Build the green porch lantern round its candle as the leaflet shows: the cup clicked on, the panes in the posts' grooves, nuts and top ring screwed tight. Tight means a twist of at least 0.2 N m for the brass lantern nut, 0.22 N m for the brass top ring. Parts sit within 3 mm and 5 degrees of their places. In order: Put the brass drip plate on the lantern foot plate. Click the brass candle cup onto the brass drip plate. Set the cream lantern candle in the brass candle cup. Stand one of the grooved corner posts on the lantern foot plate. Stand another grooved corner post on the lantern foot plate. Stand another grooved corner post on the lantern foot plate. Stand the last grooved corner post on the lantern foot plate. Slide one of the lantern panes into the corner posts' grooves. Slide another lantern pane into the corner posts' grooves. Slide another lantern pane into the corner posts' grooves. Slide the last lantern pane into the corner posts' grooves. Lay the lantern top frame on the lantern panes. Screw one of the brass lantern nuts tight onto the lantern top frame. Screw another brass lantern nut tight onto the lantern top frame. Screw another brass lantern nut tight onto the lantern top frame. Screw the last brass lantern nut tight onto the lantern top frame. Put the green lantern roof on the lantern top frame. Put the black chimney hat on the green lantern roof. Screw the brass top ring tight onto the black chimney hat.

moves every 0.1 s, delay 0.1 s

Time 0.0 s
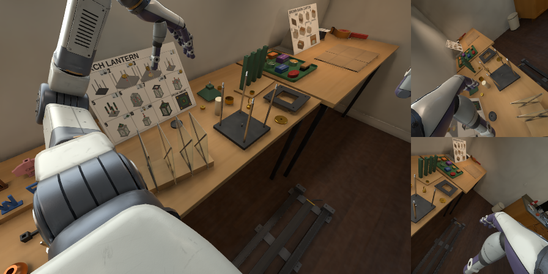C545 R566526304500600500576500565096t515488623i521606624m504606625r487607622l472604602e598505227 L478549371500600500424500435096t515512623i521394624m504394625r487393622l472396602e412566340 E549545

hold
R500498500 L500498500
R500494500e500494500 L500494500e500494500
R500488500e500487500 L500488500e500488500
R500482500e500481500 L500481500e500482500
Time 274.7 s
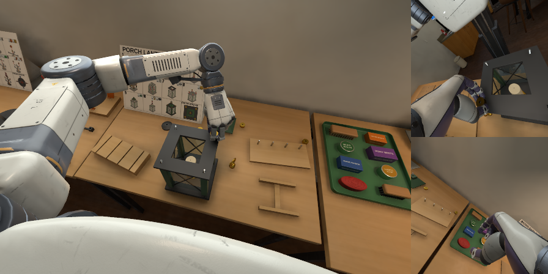C555 R620587296500600500526500597022t515521624i515573625m506543574r490540566l479540559e634549192 L506618336500600500473500596014t521467624i524438625m505438625r490457556l478458551e428565332 E514555

L501500500500500500500
Lm501509496
hold
L501500500
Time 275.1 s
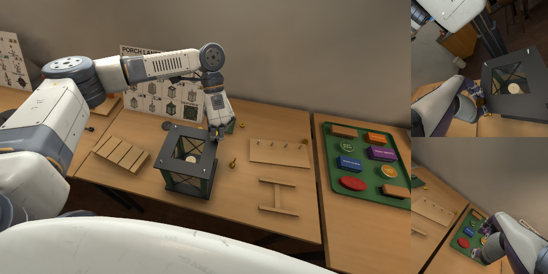C555 R620587296500600500526500597022t515521624i515573625m506543574r490540566l479540559e634549192 L506618336500600500472500596015t520467624i524438625m505437625r490457556l478458551e428566332 E514555

hold
Lt491482493i499507498
Lt494491497i499504499m501505498
Lt500501500i500499500m500499500
Lt500503500i500498500m500498500
Lt499504500i500496500m500496500
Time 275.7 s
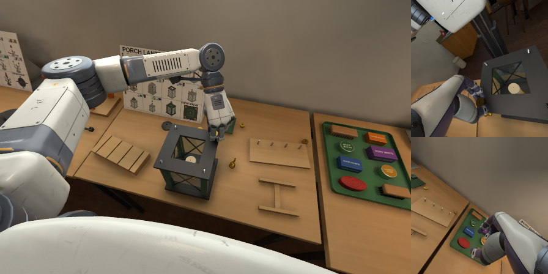C555 R620587296500600500526500597022t515521624i515573625m506543574r490540566l479540559e634549192 L506618336501600500472500596016t521468624i524438625m505436625r490457556l478458551e428566332 E514555

Lt496511500i500489500m500489500r500501502l500501502
Lt495512500i500487500m501489500r500503504
Lt496508500i499492500m501494500r500502506l501502505
Lt497503500i499498500r500500504l500501503
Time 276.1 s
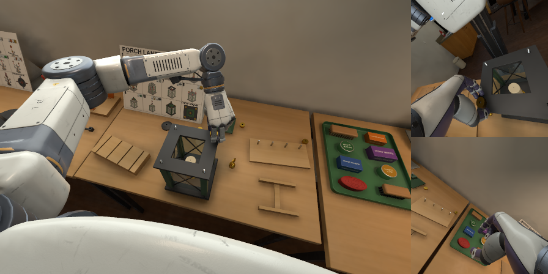C555 R620587296500600500526500597022t515521624i515573625m506543574r490540566l479540559e634549192 L506618336501600500473500596039t517480624i524426625m505425625r490459559l478459553e428566332 E514555

Lr500500503
Lr500500502l501501503
Lr500500502
Lr500500502l501501503
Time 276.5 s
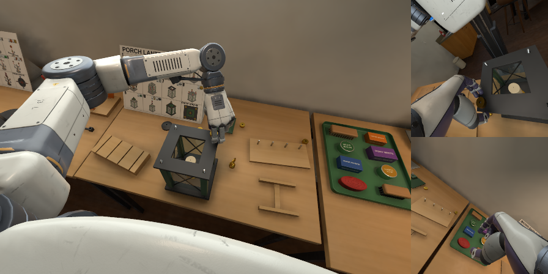C555 R620587296500600500526500597022t515521624i515573625m506543574r490540566l479540559e634549192 L506618336500600500473500596040t515481624i523425625m506425625r490459563l479461558e428566332 E514555

Lr500500502
hold
Ll500500501
Lt500502500i500498500m500498500
hold
L500498500
L500493500
L500486500
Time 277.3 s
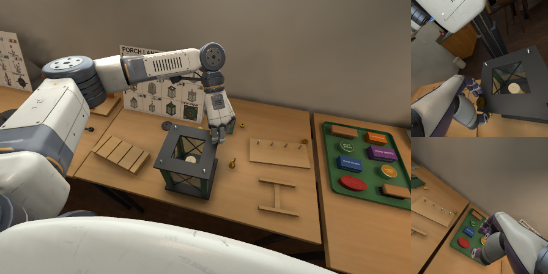C555 R620587296500600500526500597022t515521624i515573625m506543574r490540566l479540559e634549192 L506617336500600500473500596044t515483624i523424625m506424625r490459565l479461560e428565332 E514555

L500482500
L502482502500498500500t500499500m500501499
L507490508500491500500t500494500i500502500m500503499r500500499l500500499
L513498515500484500500t500499500i500499500m501500500r500501501l501500500e505496502
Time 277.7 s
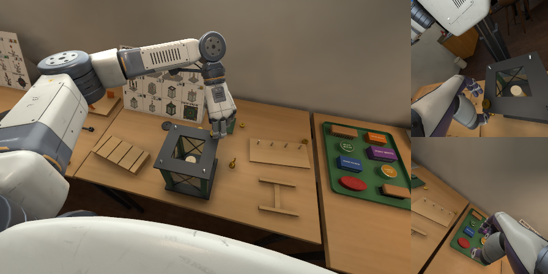C555 R620587296500600500526500597022t515521624i515573625m506543574r490540566l479540559e634549192 L506611337501600500470500595043t515482624i523424625m506424625r490459565l479461560e428563332 E514555

L515505518500481500500t500496500i500502500m500502500r500501500l500500499
L516509519500480500500t500502500i500500501m500499500r500500501l500500501
L514512518500480500500i500501500
L514513518500480500500
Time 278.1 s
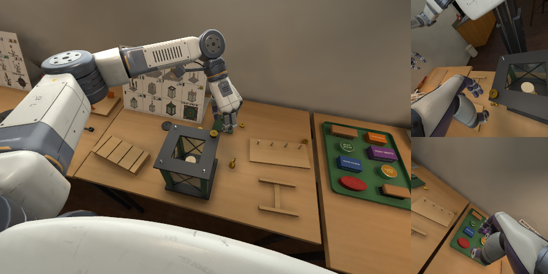C555 R620587296500600500526500597022t515521624i515573625m506543574r490540566l479540559e634549192 L513614345500600500443500582040t515480624i523425626m506425625r490460566l478461560e430564332 E514555

L514513517500480500500m500500501
L514513517501480500500
L513513517501481500500e502502500
L513514517500481499500
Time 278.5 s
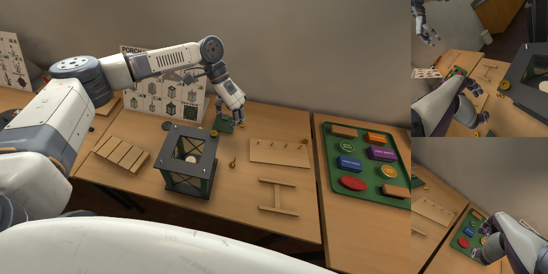C555 R620587296500600500526500597022t515521624i515573625m506543574r490540566l479540559e634549192 L519619352500600500422500563041t515481624i523425625m506425626r490460566l478461560e431566332 E514555

L513514517500480499500
L514514517501480500500
L513514517501480500500
L513514517501480500500
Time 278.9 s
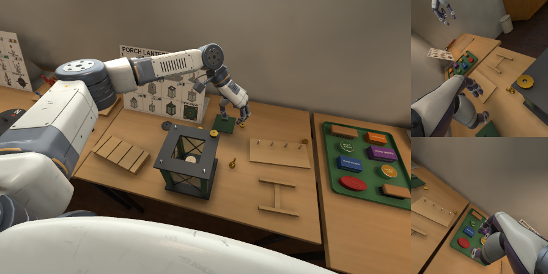C555 R620587296500600500526500597022t515521624i515573625m506543574r490540566l479540559e634549192 L524624358500600500409500541041t515481624i523425625m506425626r490460566l478461560e433568332 E514555

L513514517500480500500
L514514517500480500500e509501501
L513514517501480500500e508499501
L513514517501481500500e510500501
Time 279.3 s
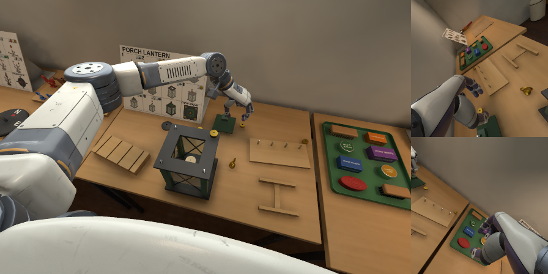C555 R620587296500600500526500597022t515521624i515573625m506543574r490540566l479540559e634549192 L530630365500600499401500513041t515481624i523425625m506425626r490460566l478461560e436569332 E514555

L513515517501480499500e511501501
L513515517500480499500
L512515516500481500500
L512515516501480500500
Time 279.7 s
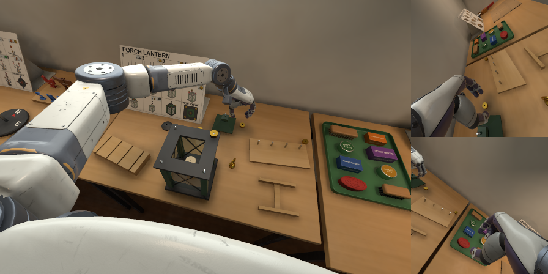C555 R620588296500600500526500597022t515521624i515573625m506543574r490540566l479540559e634549192 L535638373500600499402500482041t515481624i523425625m506425626r490460566l478461560e442570333 E514555

L512516516501480500500
L512516517501480500500
L511518516500480500500
L510519515500480500500
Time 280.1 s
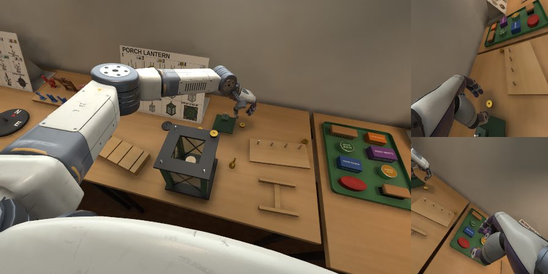C555 R620588296500600500526500597022t515521624i515573625m506543574r490540566l479540559e634549192 L540643379500600500409500458041t515481624i523425625m506425626r490460566l478461560e448571332 E514555

L508521513501480500500
L507521511501480500500e522504497
L506523508500480500500e523506496
L504524506500480500500
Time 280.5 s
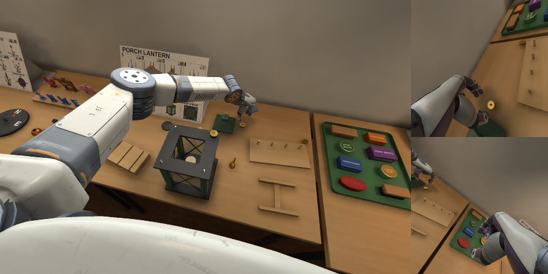C555 R620588296500600500526500597022t515521624i515573625m506543574r490540566l479540559e634549192 L543652384500600500425500434041t515481624i523425625m506425626r490460566l478461560e457573331 E514555

L502526503501482500500
L501523502501486500500
L501515500500492500500
hold
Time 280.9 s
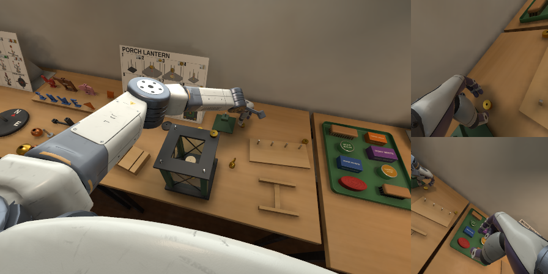C555 R620587296500600500526500597022t515521624i515573625m506543574r490540566l479540559e634549192 L544662385500600500443500418041t515481624i523425625m506425626r490460566l478461560e465578328 E514555

hold
L500500500
L499504502
L499510502
L500516502
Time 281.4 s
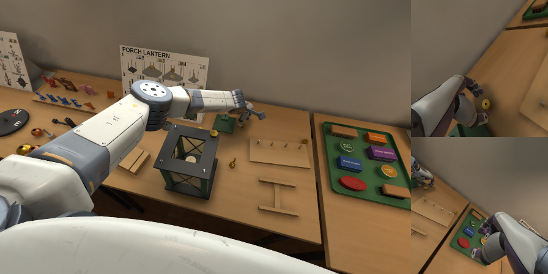C555 R620587296500600500526500597022t515521624i515573625m506543574r490540566l479540559e634549192 L544664386500600500443500418041t515481624i523425625m506425626r490460566l478461560e466580327 E514555

L501519501
L501515500
L500509500
L500504500
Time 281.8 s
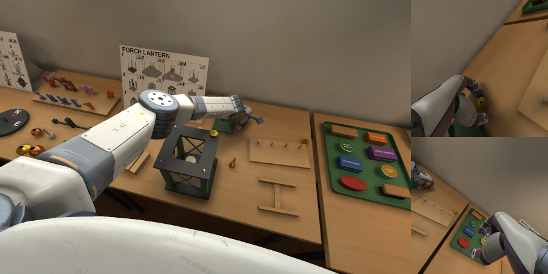C555 R620587296500600500526500597022t515521624i515573625m506543574r490540566l479540559e634549192 L544670386500600500443500418041t515481624i523425625m506425626r490460566l478461560e469584325 E514555

hold
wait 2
Lt500496500i500504500m500506499
Lm500506500
hold
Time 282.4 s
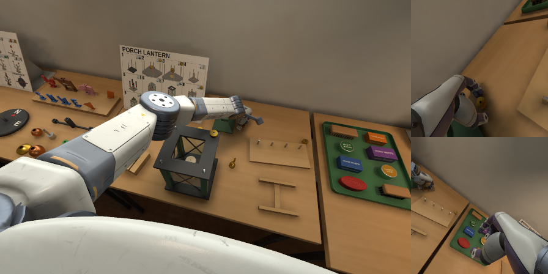C555 R620587296500600500526500597022t515521624i515573625m506543574r490540566l479540559e634549192 L544670386500600500443500418037t515480624i523427625m506428625r490460566l478461560e469584324 E514555

Lt500497500i500504500m500505500
Lt500497500m500505500
Lt500497500i500504500m500505500
L500497500t500497500i500504500m500505500
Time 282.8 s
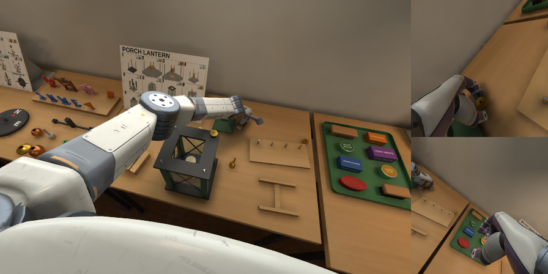C555 R620587296500600500526500597022t515521624i515573625m506543574r490540566l479540559e634549192 L544670386500600500443500418028t515476624i523431625m506434625r490460566l478461560e469584324 E514555

L500493500t500496500m500505500
L500486500i500504500m500505500
L501480500t499496500i500504500m500505500
L500482500t499496500i500504500m500505500e494485508
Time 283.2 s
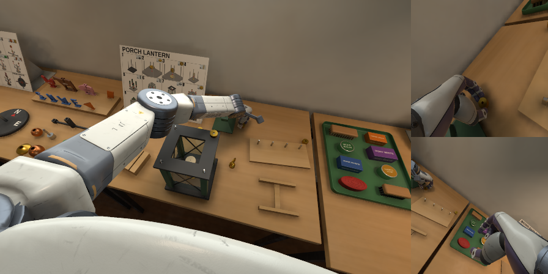C555 R620587296500600500526500597022t515521624i515573625m506543574r490540566l479540559e634549192 L544667386500600500443500418021t516473624i523435625m506439626r490460566l478461560e468583325 E514555

L500491500t500496500i500504500m500505500e498490504
Lt500496500i500504500m500506499e500497501
L500500500t500496500i500504500m500506499
Lt500496500i500504500m500504500
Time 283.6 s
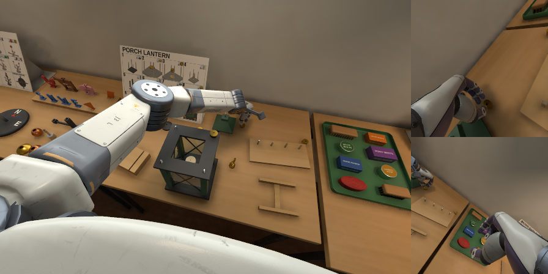C555 R620587296500600500526500597022t515521624i515573625m506543574r490540566l479540559e634549192 L544663386500600500443500418010t515468624i523440625m506445625r490460566l478461560e466579327 E514555

Lt500498500i500502500m500500501
Lt500513500i500485500m500484500
Lt500517500m500477500
Li500484500
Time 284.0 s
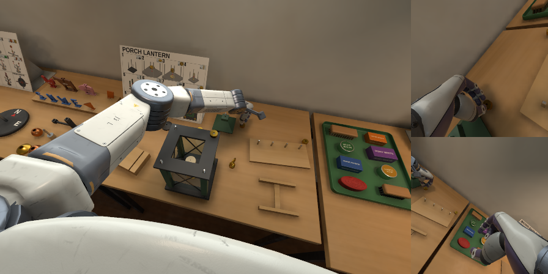C555 R620587296500600500526500597022t515521624i515573625m506543574r490540566l479540559e634549192 L544663386500600500443500418018t515471624i524436625m506441625r490460566l478461560e466579327 E514555

Lm500489500
hold
hold
hold
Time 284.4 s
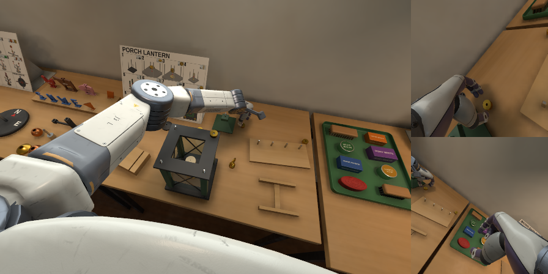C555 R620587296500600500526500597022t515521624i515573625m506543574r490540566l479540559e634549192 L544663386500600500443500418042t515482624i524425625m506425625r490460566l478461560e466579327 E514555

hold
hold
L500498500
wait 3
L500505499
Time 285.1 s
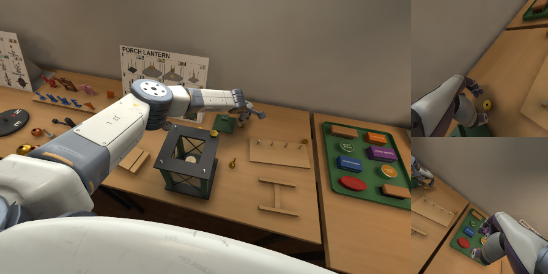C555 R620587296500600500526500597022t515521624i515573625m506543574r490540566l479540559e634549192 L544662386500600500443500418042t515482624i524425625m506425625r490460566l478461560e466578328 E514555

L500510498
L501516498
L501518499
L500516500
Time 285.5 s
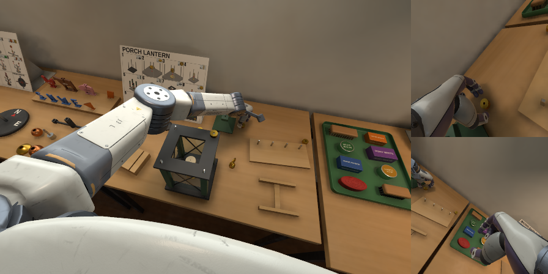C555 R620587296500600500526500597022t515521624i515573625m506543574r490540566l479540559e634549192 L544667386500600500443500418042t515482624i524425625m506425625r490460566l478461560e467581326 E514555

L500509501
L500504500
hold
hold
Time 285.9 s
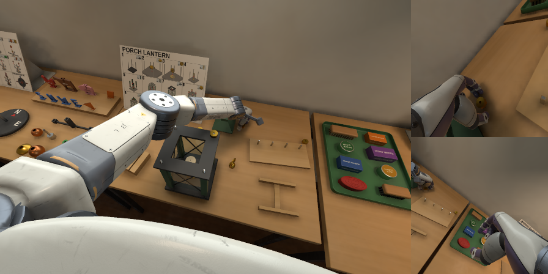C555 R620587296500600500526500597022t515521624i515573625m506543574r490540566l479540559e634549192 L544670386500600500443500418042t515482624i524425625m506425625r490460566l478461560e469584324 E514555

hold
Lt500494500i500505500m500505500
hold
L500500500i500505500m500505500
Lt500496500i500505500m500505500
Lt500496500i500505500m500505500
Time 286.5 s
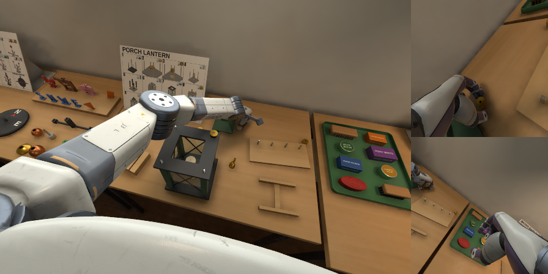C555 R620587296500600500526500597022t515521624i515573625m506543574r490540566l479540559e634549192 L544670386500600500443500418032t515477624i524430625m506430625r490460566l478461560e469584324 E514555

Li500505500m500505500
L500498500t500496500i500505500m500505500
L500493500t500496500i500505500m500505500
L500486500t500496500i500505500m500505500
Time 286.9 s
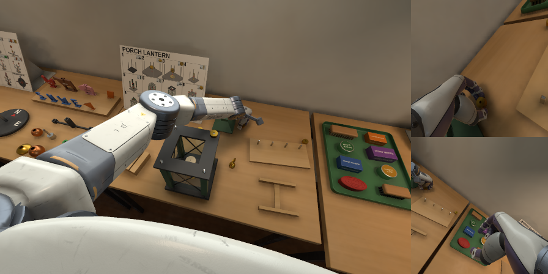C555 R620587296500600500526500597022t515521624i515573625m506543574r490540566l479540559e634549192 L544670386500600500443500418022t515473624i524436626m506436625r490460566l478461560e468583325 E514555

L500480500t500501500i500501500m500505500
L500482500t500495499i500502499m500501499l501500499
L500490500t501489497i499504498m500503498r500500497l501499498
Lt501485496i499506498m500504497l501500497
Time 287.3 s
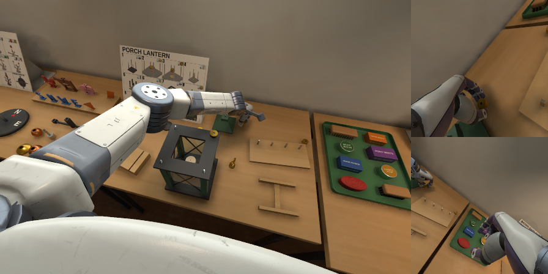C555 R620587296500600500526500597022t515521624i515573625m506543574r490540566l479540559e634549192 L544663386501600500443500418020t515473625i524438625m506439626r490460566l479461560e465579327 E514555

Lt501489497i499505498m500504498r500500497l501500497
Li499506498m500505498r500500497l501500497
L498497499t501489497i499507498r500500497
L487484492500503500500r500500497l500500498e476484511
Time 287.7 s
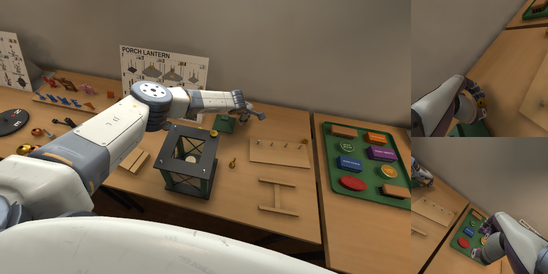C555 R620587296500600500526500597022t515521624i515573625m506543574r490540566l479540559e634549192 L544663386500600500443500418018t515471624i524438625m507438625r490460562l479461556e465579327 E514555

L474470484500506500500r500500497l500500498
L464463479500508500500t501488497m499506498l500500498
L460463477500509500500t501486497i499508498r500499497l500499498
L459464478499509500500t501486496l500499498
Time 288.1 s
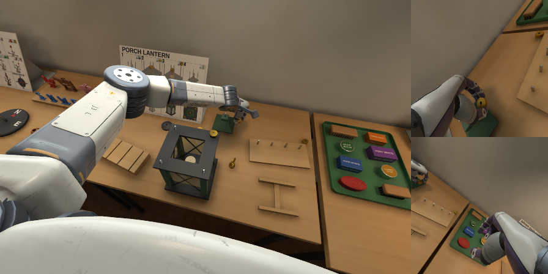C555 R620587296500600500526500597022t515521624i515573625m506543574r490540566l479540559e634549192 L533651379500600501436501423018t515471624i524438625m506439625r490460559l479461553e443568333 E514555

L458465478499509501500e446469499
L458466477499509501500i498508498m500506497r500499499l500499499e449470495
L457467477499509500500e448470490
L455467477499509500500
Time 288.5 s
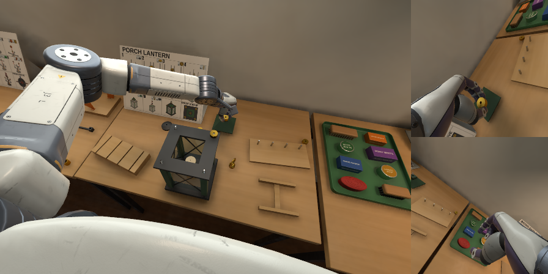C555 R620588296500600500526500597022t515521624i515573625m506543574r490540566l479540559e634549192 L516637370500600501427500431017t515471624i524438626m506439625r490459557l478459552e421557331 E514555

L455467477499509500500r499499499l500499499
L456468476499509500500
L457469476499509500500
L456470474499509501500
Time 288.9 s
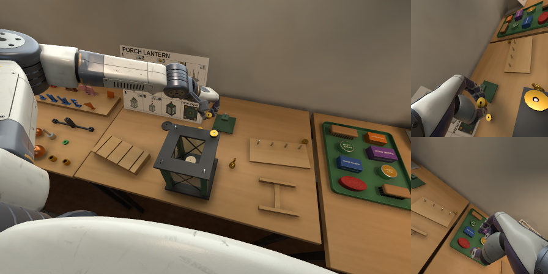C555 R620587296500600500526500597022t515521624i515573625m506543574r490540566l479540559e634549192 L500625362500600501420501440017t515471624i524438626m506439625r490458556l478458551e406549325 E514555

L456471473499509501500
L457474470499509500500e458489462
L462480470499509500500
L473494476499507500500
